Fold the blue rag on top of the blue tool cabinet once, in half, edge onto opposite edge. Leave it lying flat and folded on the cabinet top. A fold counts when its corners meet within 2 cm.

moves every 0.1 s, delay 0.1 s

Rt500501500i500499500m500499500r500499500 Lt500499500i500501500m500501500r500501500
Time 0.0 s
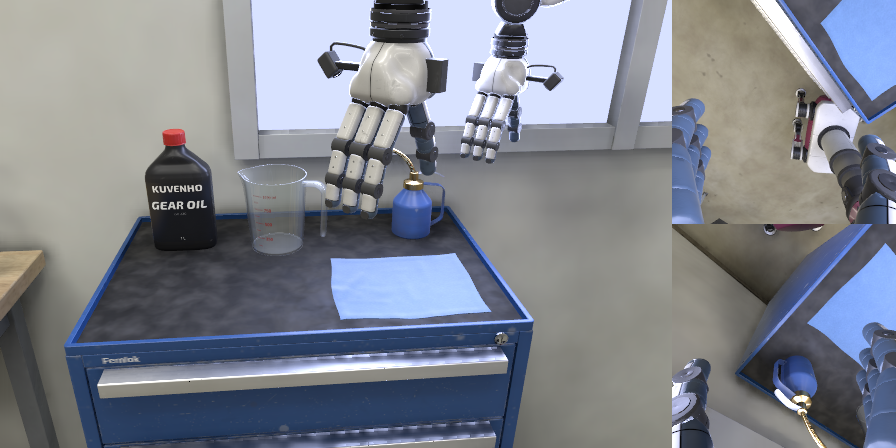C524 R567564486500600500436500423126t500425645i523574647m500574647r477574647e642483470 L511548392500600500564500577126t500576645i523426647m500426647r477426647e589476379

R499500496500499500500t500509500i500491500m500491500r500491500 L500501503500499500500t500491500i500509500m500509500r500509500
R497500489500497500500t500512500i500488500m500488500r500488500 L499502508500497500500t500488500i500512500m500512500r500512500
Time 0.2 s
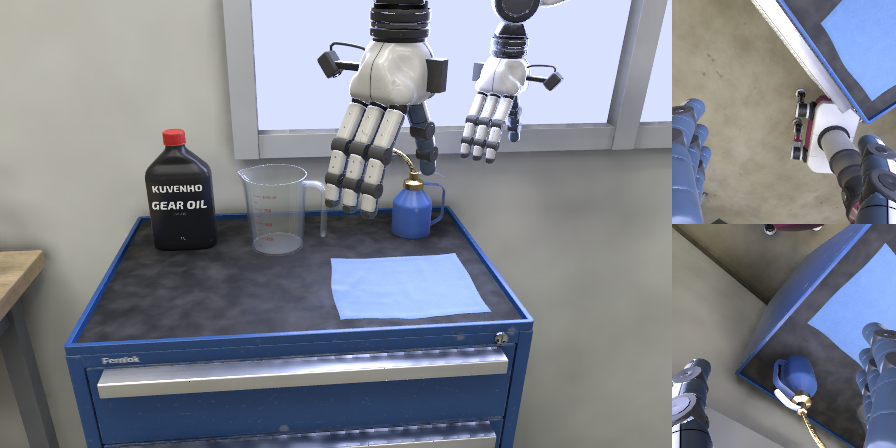C524 R567564486500600500437500423126t500425645i523573647m500573647r477573647e642483470 L511548392500600500563500577126t500575645i523427647m500427647r477427647e589476379

R493502477500492500500t500511499i500489499m500489499r500489499 L496506518500492500500t500489500i500511500m500511500r500511500
R489504464500487500500t500508499i500490499m500490499r500490499 L494511528500487500500t500491500i500511500m500511500r500511500
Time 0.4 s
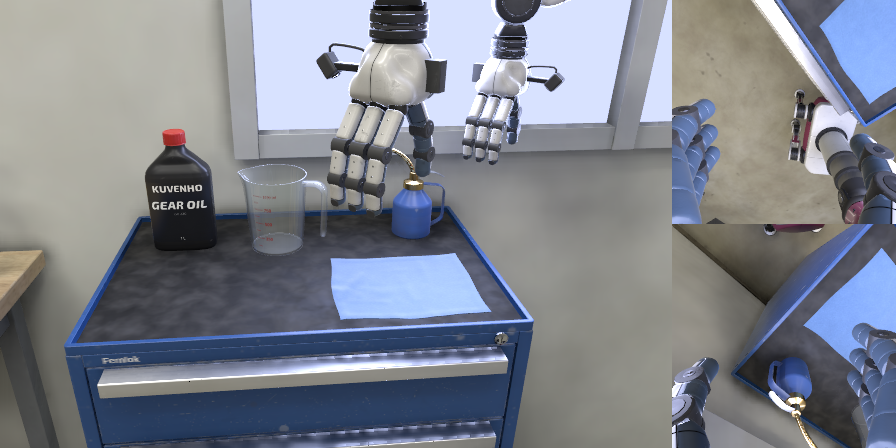C524 R566564482500600500439500421112t500434646i523563647m500563647r477563647e641483470 L511549394500600500561500579112t500566645i523436647m500436647r477436647e588477380

R486507456500485500500t500507500i500489500m500489500r500489500 L493517534500485500500t500493500i500511500m500511500r500511500
R486510454500484500500t500506500i500488500m500488500r500488500 L493521535500484500500t500494500i500511500m500511500r500511500e488512519
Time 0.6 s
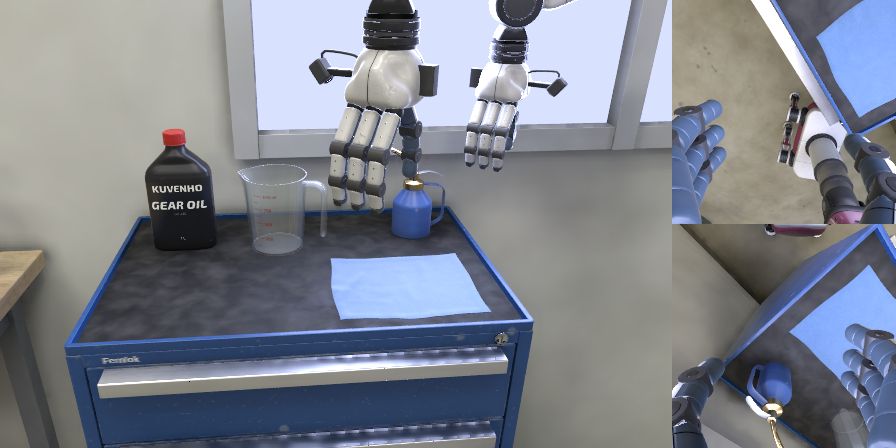C524 R563565474500600501448500415102t500438645i523558646m500558646r477558646e639483467 L510552401500600500552500585102t500562646i523442647m500442647r477442647e587479385

R487514455499483500500t500507500i500488500m500488500r500488500 L493526534500483500500t500494500i500511500m500511500r500511500e486510514
R487518456499482500500t500507500i500488500m500488500r500488500 L493530533501482501500t500493499i500511500m500511500r500511500e483509509
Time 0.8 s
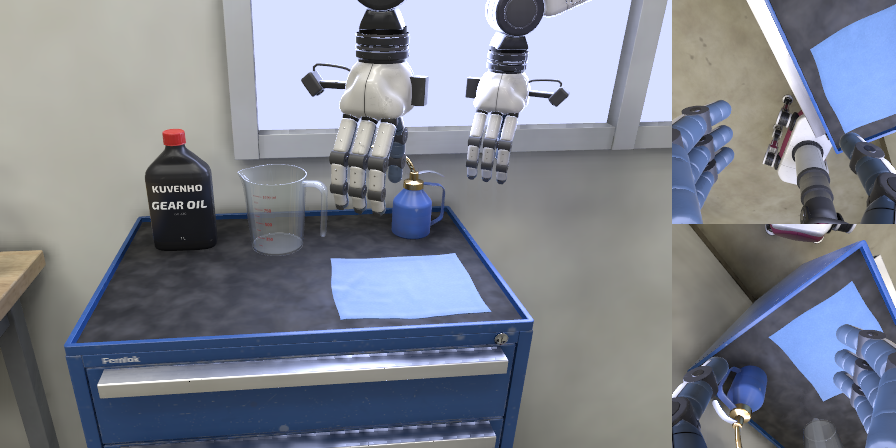C524 R560568464500600501459501409091t500442645i523550647m500550647r477550647e636483464 L508557409501600499541500591092t500559646i523449647m500449647r477449647e585482390

R487522459499482500500t500508499i500488500m500488500r500488500 L493534531501482501500t500492499i500511500m500511500r500511500e481510507
R488526462499482500500t500509499i500488500m500488500r500488500 L494538529501482500500t500491500i500511500m500511500r500511500e479511507
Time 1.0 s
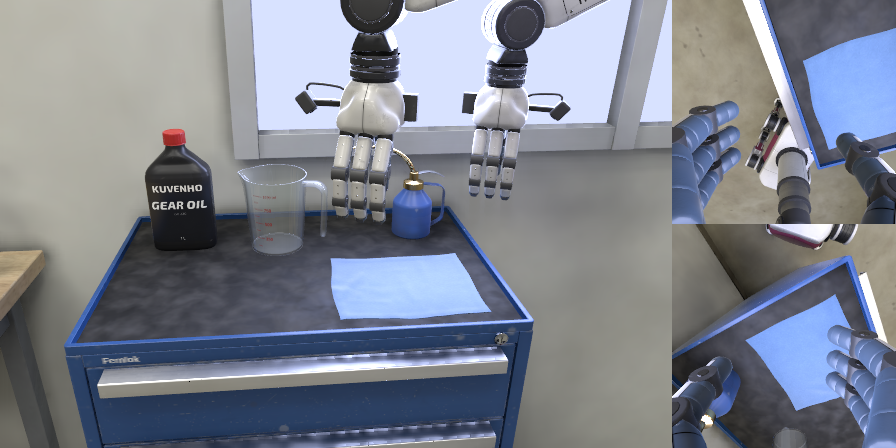C524 R558572455500600500471500404080t500445645i523543647m500543647r477543647e633485461 L507564416500600499529501596081t500555645i523455647m500455647r477455647e581484392

R490528466500483500500t500510500i500488500m500488500r500488500 L495541526501483500500t500491500i500512500m500512500r500512500e479513509
R491530470500484500500t500511500i500488500m500488500r500488500 L495543523501484501500t500490500i500512500m500512500r500512500e480514510
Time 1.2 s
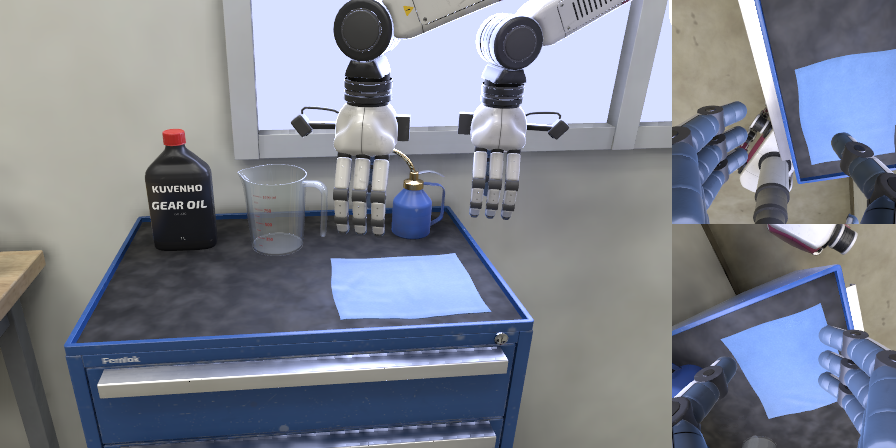C524 R555578447501600500484500401069t500450645i523536647m500536647r477536647e628487459 L505572422501600500516500599071t500550645i523462647m500462647r477462647e576486394

R493530475499485501500t500511500i500488500m500488500r500488500e481516504 L496541519500485501500t500490500i500512500m500512500r500512500e480514508
R494528480499487501500t500511500i500495500m500495500r500495500e483516507 L497537515500487500500t500490500i500511500m500511500r500511500e482513507
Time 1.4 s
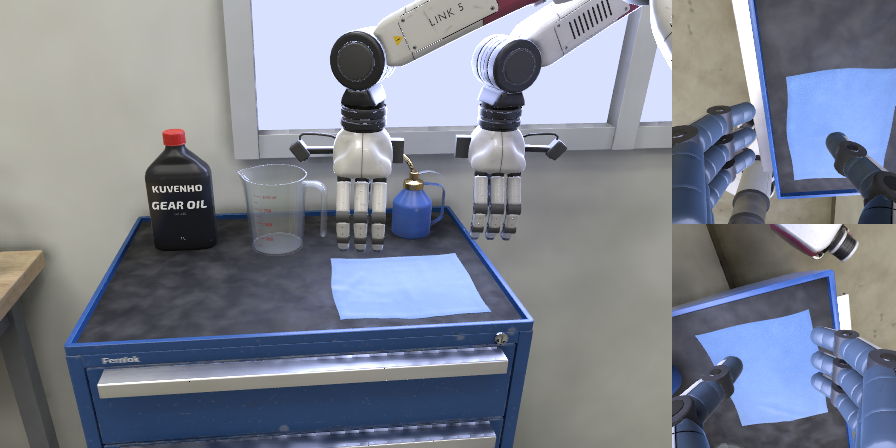C524 R554583442501600501493501400059t500454645i523531647m500531647r477531647e624490456 L505579425500600500507500600061t500546645i523467647m500467647r477467647e572490396

R496522486499491500500t500512500i500495500m500495500r500495500 L498530511501491500500t500489500i500506500m500506500r500506500e488512507
R497514491500494500500t500512500i500497500m500497500r500497500 L499519507501494501500t500488500i500504500m500504500r500504500e494508506
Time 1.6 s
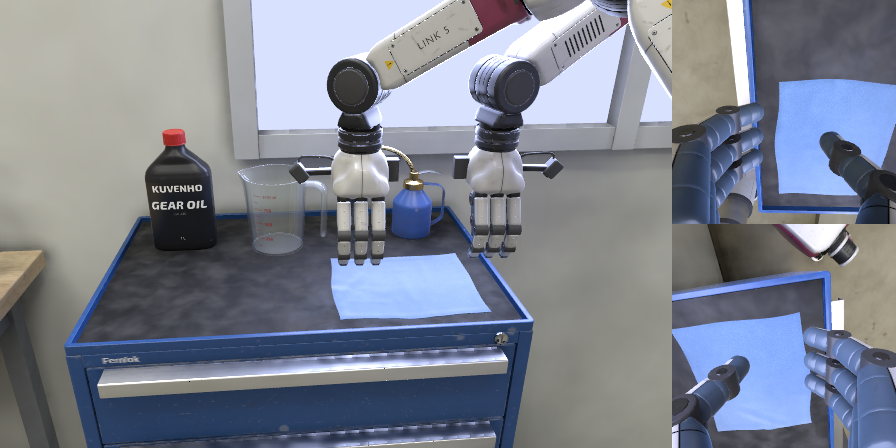C524 R552590437500600500505500400046t500462645i523525647m500525647r477525647e620494458 L504589429501600499495501600046t500540645i523475647m500475647r477475647e568493398

R499507495t500512500 L500509503t500488500e498504504
R500502499500499501500t500503499i500497499m500497499r500497499 L501503501t500497499
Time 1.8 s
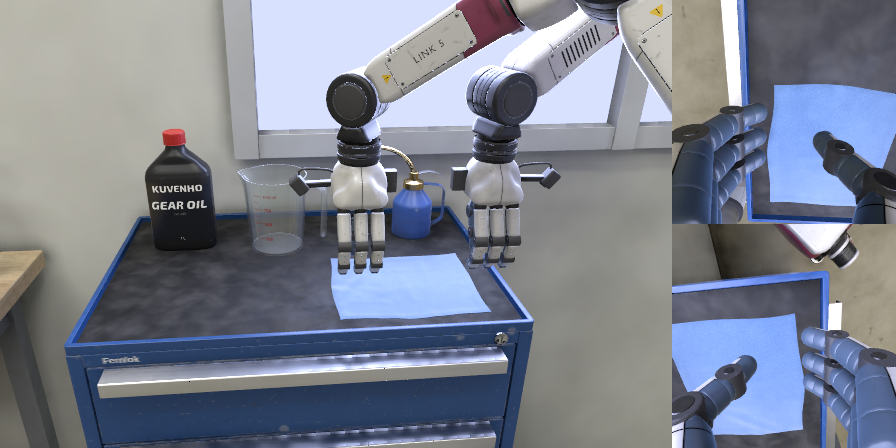C524 R551593435501600500508500400037t500469645i523523647m500523647r477523647e618496457 L504592430500600500491500600038t500533645i523477647m500477647r477477647e566495399

Rt500510497i500493498m500493498r500493498 L500501500500500500500t500493498i500504499m500504499r500504499
Rt500502500i500499500m500499500r500499500 Lt500495500i500501500m500501500r500501500
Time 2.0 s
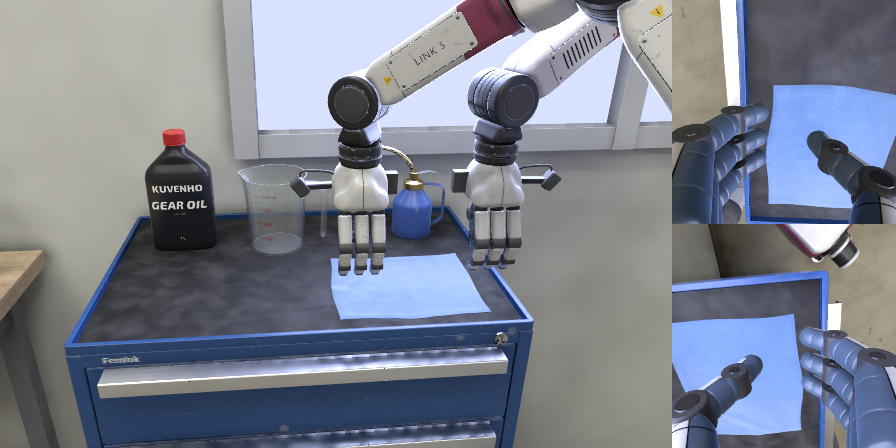C524 R552593435500600500509500400032t500472645i523522646m500522646r477522646e617496457 L504593431500600500491500600034t500530645i523478647m500478647r477478647e566495400

R500500500t500509499i500497500m500497500r500497500 Lt500494499i500502499m500502499r500502499
R500508500t500499501i500502501m500502501r500502501 L499508501t500490498i500504499m500504499r500504499
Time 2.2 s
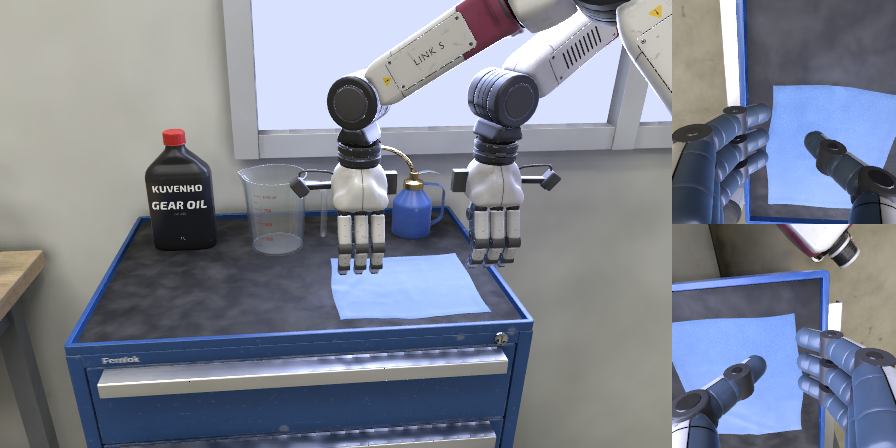C524 R551593435500600500509500400026t500475644i523519645m500519645r477519645e617496457 L504593431500600500491500600030t500527644i523479647m500479647r477479647e566495400

R500521502t500506499i500498500m500498500r500498500 L498521502t500499500i500499500m500499500r500499500
R499534503t500499501i500503501m500503501r500503501e486518511 L497534502t500500501
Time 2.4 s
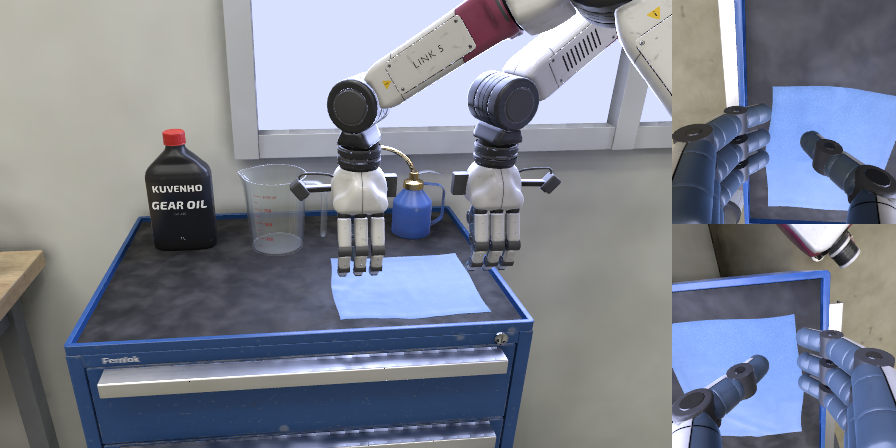C524 R552594435500600500509500400024t500478644i523519646m500519646r477519646e617496457 L504594431500600500491500600025t500524644i523480646m500480646r477480646e565496400

R499541503t500499501e482526518 L496541502
R500536502e485523515 L497537501
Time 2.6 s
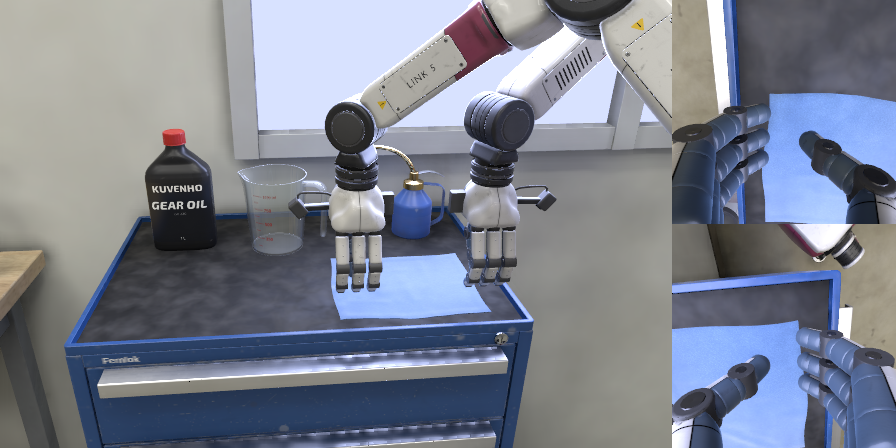C524 R551603436500600500509500400024t500478644i523520646m500520646r477520646e614500459 L503603431500600500491500600026t500523644i523479646m500479646r477479646e563499402

R500525500500499500500e490516509 L499525500500499500500i500499500m500499500r500499500
R500513499e494510505 L500512499
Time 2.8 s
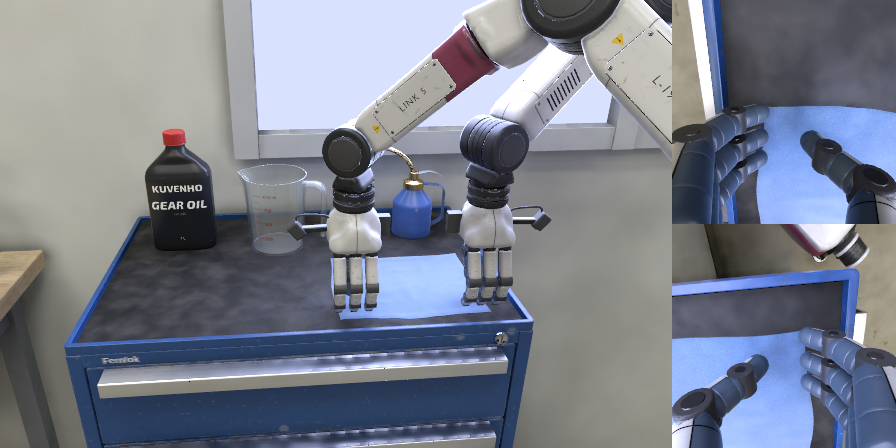C524 R551611436500600500509500400027t500477645i523522647m500522647r477522647e611505463 L502611432500600500491500600027t500524645i523479646m500479646r477479646e560503404

hold
L500501501
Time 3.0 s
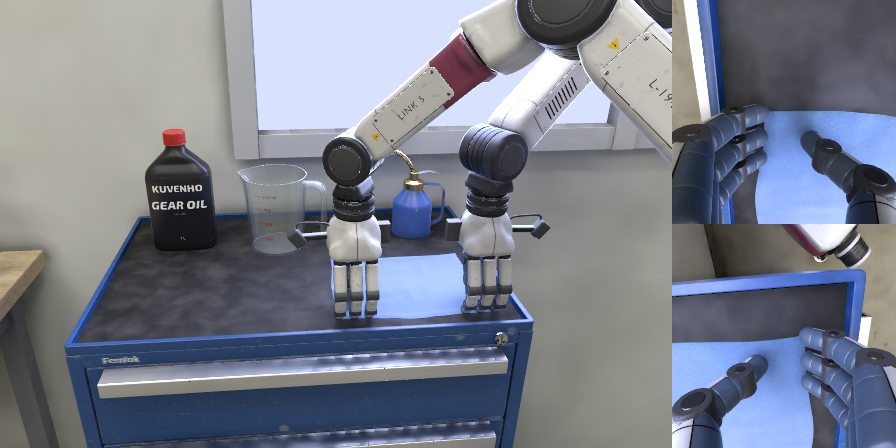C524 R551613436500600500510500400027t500477645i523522647m500522647r477522647e609507464 L502613431501600500490500600027t500524645i523478646m500478646r477478646e558505404

hold
hold
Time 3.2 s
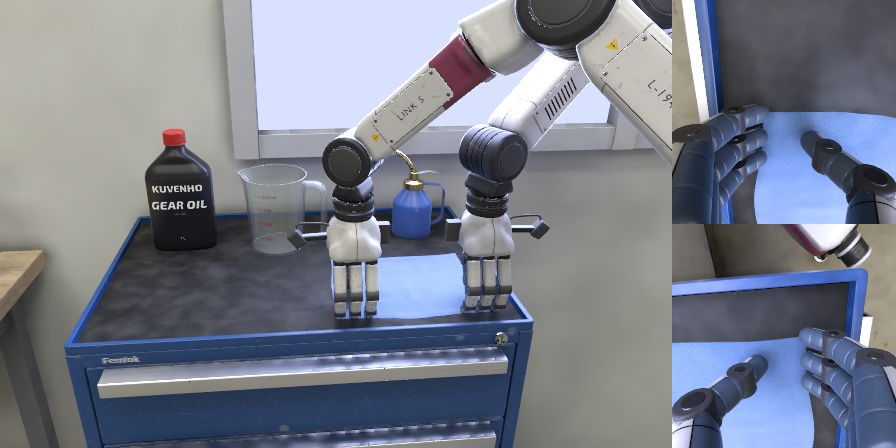C524 R551613436500600500510500400027t500477645i523522647m500522647r477522647e609507464 L502613432500600500490500600027t500524645i523478646m500478646r477478646e558505405

R500501500
R500502500 L500502500
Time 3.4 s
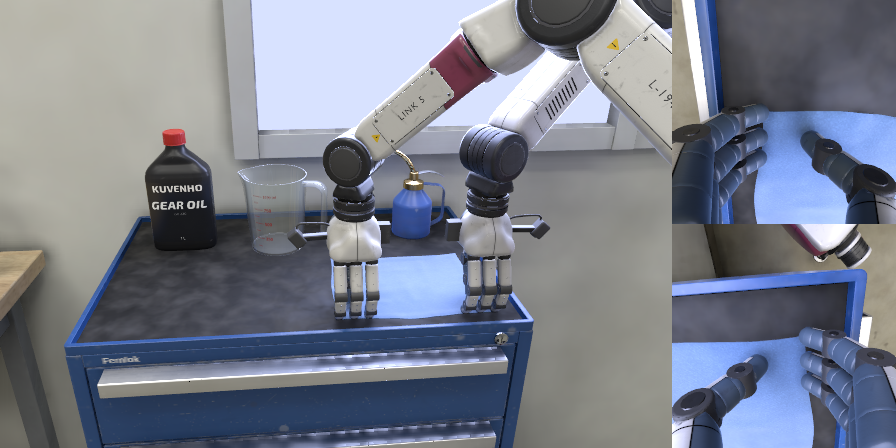C524 R551613436500600500510500400027t500477645i523522647m500522647r477522647e609507464 L502613431500600500490500600027t500524645i523478646m500478646r477478646e558505405

R500503500 L500503500
R500504500 L500503500
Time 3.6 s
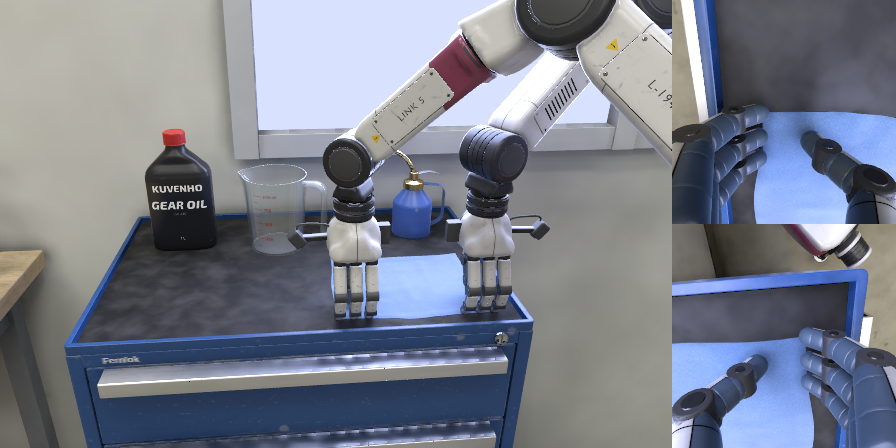C524 R551613436500600500510500400027t500477645i523522647m500522647r477522647e609508464 L502613431500600500490500600027t500524645i523478646m500478646r477478646e558505405

L500504500
R500503500
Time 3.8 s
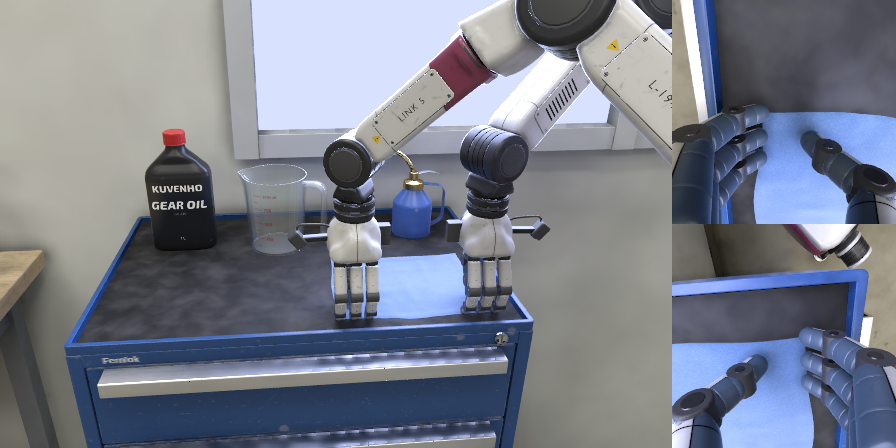C524 R551613436500600500510500400027t500477645i523522647m500522647r477522647e609508464 L502613432500600500490500600027t500523645i523478646m500478646r477478646e558505405

hold
Rt500499500
Lr500499501
Rr500501500
Rt500500501i500499500m500498500r500499500
Rt500504500i500494500m500494500r500496500 Lt500495500i500505500m500505500r500504500
Rt500505500
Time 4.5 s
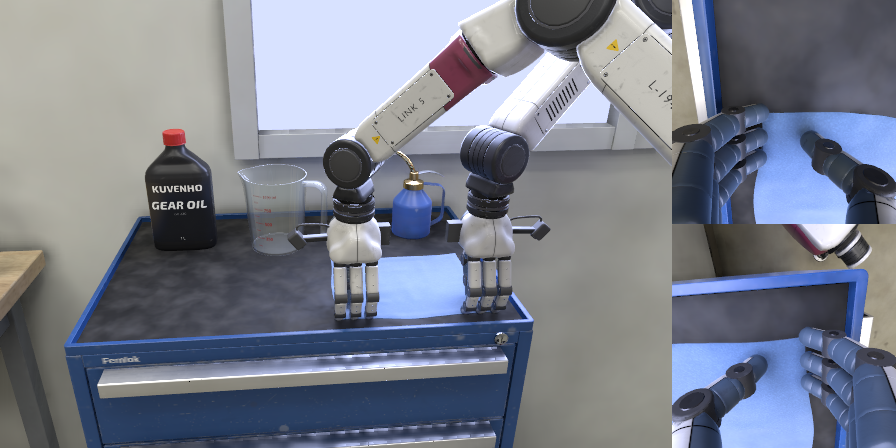C524 R551613436500600500510500400028t500477645i523522647m500522647r477522646e609508464 L502613432500600500490500600027t500523645i523478646m500478646r477478646e558505405

Rt500505500i500494500m500494500r500496500 Lr500504500
R500503500t500505500i500494500m500494500r500496500 Lt500495500i500505500m500505500r500504500
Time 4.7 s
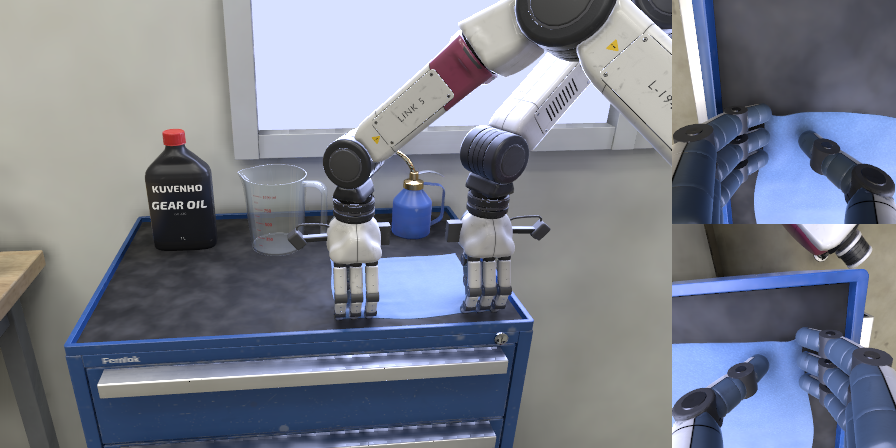C524 R551613436500600500510500400022t500479645i523518647m500518647r477519646e609508464 L502613432500600500490500600022t500521645i523481646m500481646r477481646e558505405

Rt500504501i500494500m500494500r500496501 Lt500496500i500505500m500505500
Rt500504501i500494500m500494500r500496501 Lt500496500r500504500
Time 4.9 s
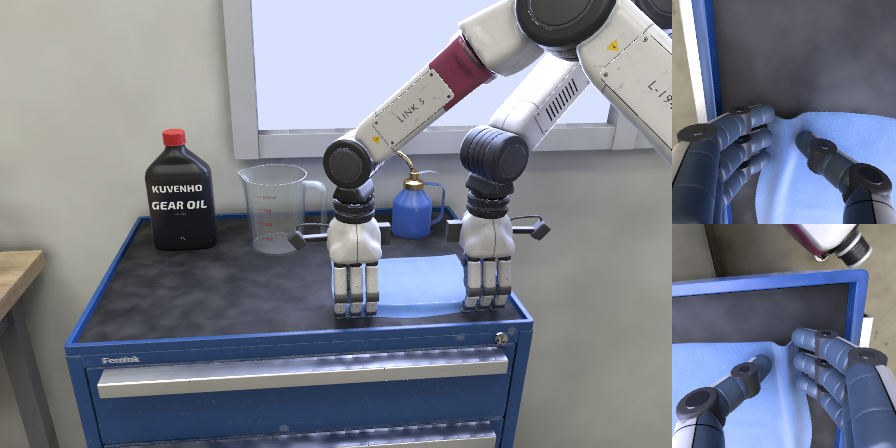C524 R551613436500600500510500400016t500481645i523515647m500515647r477517646e609508464 L502613432500600500490500600017t500519645i523483646m500483646r477483646e558505405

Rt500505500i500494499m500494499r500496500 Lt500496501i500505500m500505500r500503501
R500504500t500505500i500494500m500494500r500495500 Lt500496501i500505500m500505500r500503501
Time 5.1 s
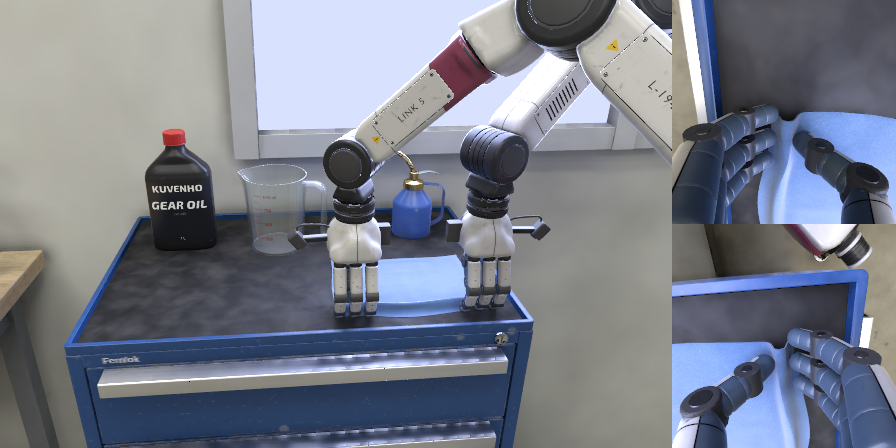C524 R551613436500600500510500400012t500483645i523512647m500512647r477515647e609508464 L502613432500600500490500600013t500517644i523486647m500486646r477484646e558505405

Rt500505500i500495500m500494500r500495500 Lt500496501i500505500m500505500r500503501
R500503500t500501500i500495500m500494500r500495500 Lt500495500i500505500m500505500r500504500
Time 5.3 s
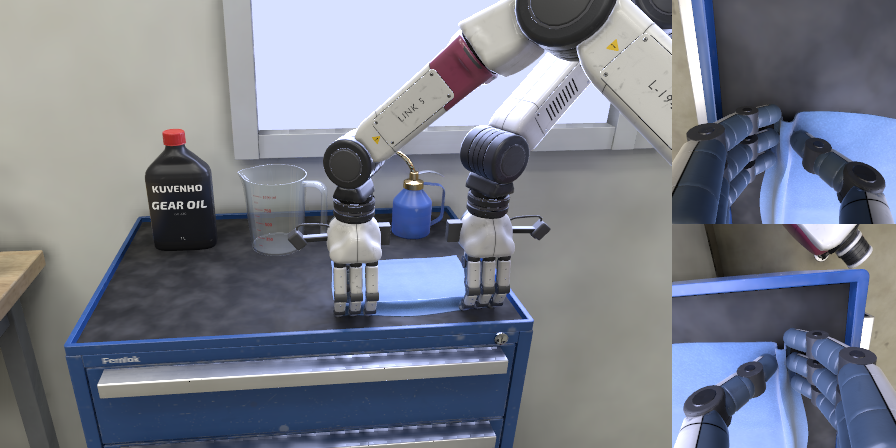C524 R551613436500600500510500400006t500485645i523509647m500509647r477513647e609508464 L502613432500600500490500600009t500515645i523488647m500488647r477486646e558505405

Ri500494500m500493499r500495500 Lt500495500i500505500m500505500r500505500
Ri500494500m500498499r500495500 Lt500499500i500505500m500506500r500505500
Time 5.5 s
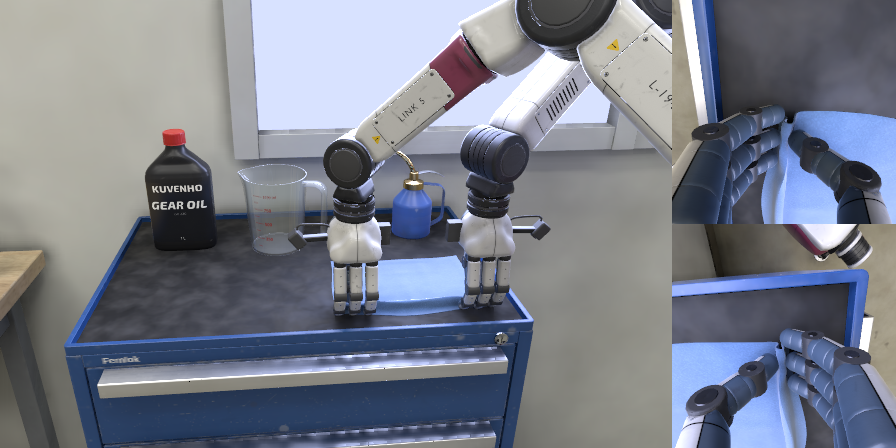C524 R551613436500600500510500400005t500486645i523506647m500509648r477510647e609507464 L502613432500600500490500600005t500513645i523491647m500490647r477488647e558505405

Rr500495500 Li500505500m500507499r500505500
Rt500501500r500495500 L500504500i500505500m500502499r500505500
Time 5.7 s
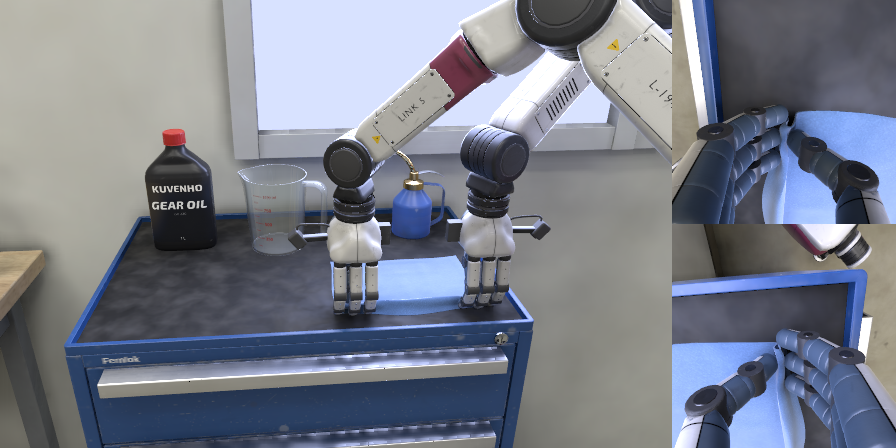C524 R551613436500600500510500400005t500485645i523502647m500508648r477506647e609508464 L502613432500600500490500600003t500512645i523494647m500491648r477492647e558505405

R500503500t500502499i500499499m500496498r500500499 L500503500i500504500r500505500
Rt500505498i500498499m500494498r500499499 Lr500505500
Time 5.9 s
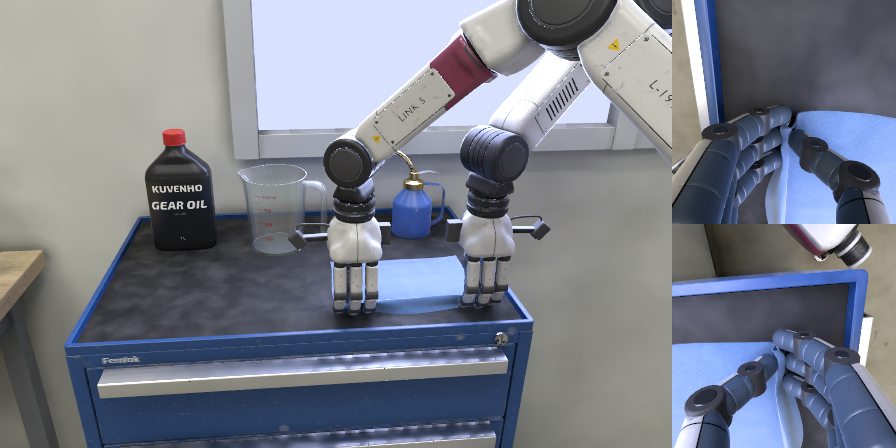C524 R551613436500600500510500400005t500486645i523500647m500508648r477504647e609508464 L502613431500600500490500600003t500513646i523496647m500492648r477494647e558505405

R500503500t500509497i500496498m500493498r500498499 L500504500t500497499i500501499m500504498r500501499
Rm500492497r500497498 Lt500494498i500502499m500506498r500501499
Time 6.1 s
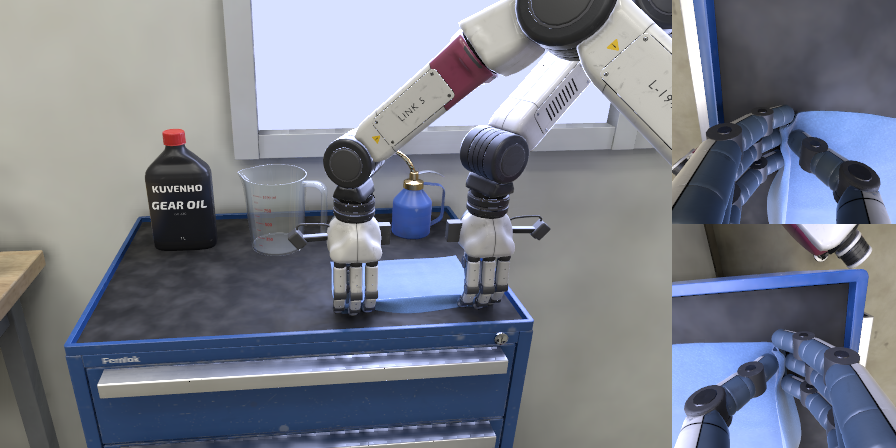C524 R551613436500600500510500400004t500486645i523499646m500508647r477503646e609508464 L502613432500600500490500600003t500512645i523499647m500491648r477497647e558505405

Rt500507497 Lt500491496i500504498m500508497r500502498
R500503501r500498499 Lt500490496
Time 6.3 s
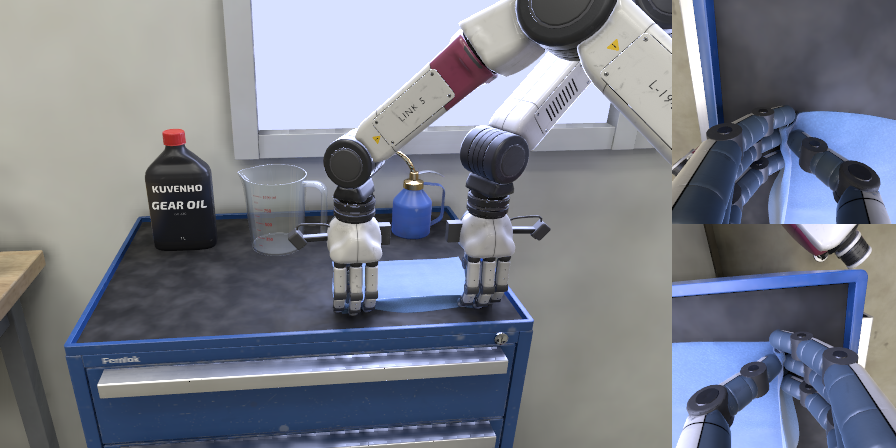C524 R551613436500600500510500400000t500489644i523497645m500507647r477502646e609508464 L502613432500600500490500600003t500512645i523500646m500491647r477497646e558505405

hold
L500503500t500492497
hold
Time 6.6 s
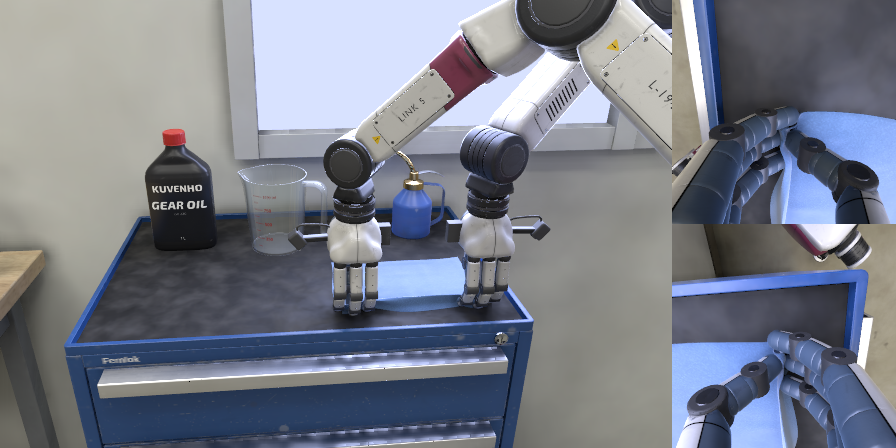C524 R551613436500600500510500400000t500490644i523496645m500507647r477502645e609508464 L502613431500600500490500600001t500509644i523503645m500491647r477498645e558505405

Rt500506498
hold
R500501501 L500501501
R500496502 L500496502
R500487506 L499487505
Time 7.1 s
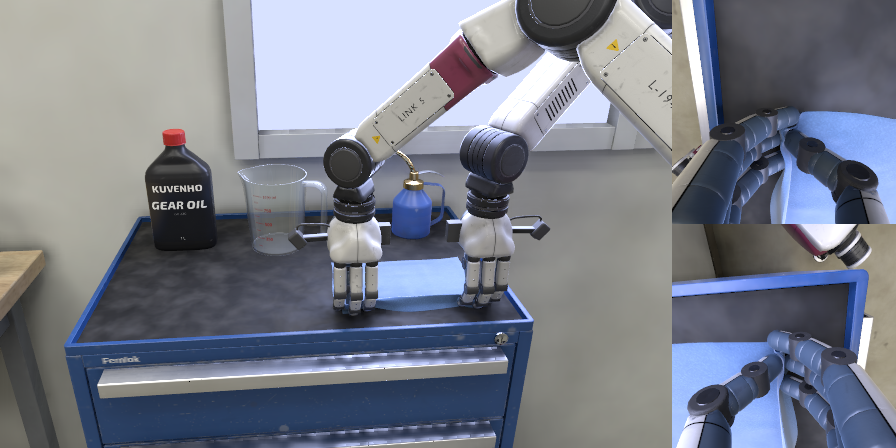C524 R551613436500600500510500400000t500490644i523496645m500508647r477502645e609508464 L503613432500600500490500600000t500509644i523503645m500491648r477498645e558505405

R499475512 L499475512
R499470520 L500469520
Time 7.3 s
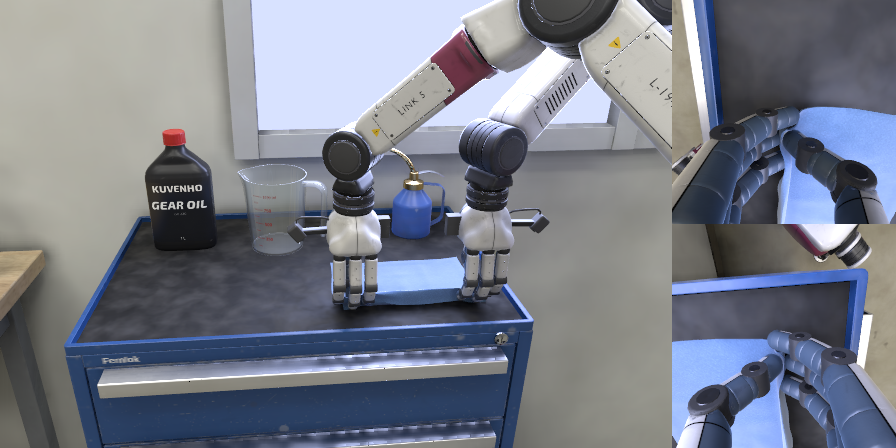C524 R551609438500600500510500400000t500490644i523496645m500508647r477502645e610506465 L502609433500600500490500600000t500508644i523503645m500491648r477498645e559504405

R498473528 L499472528500501500500e502498500
R497480529 L498480529e497502500
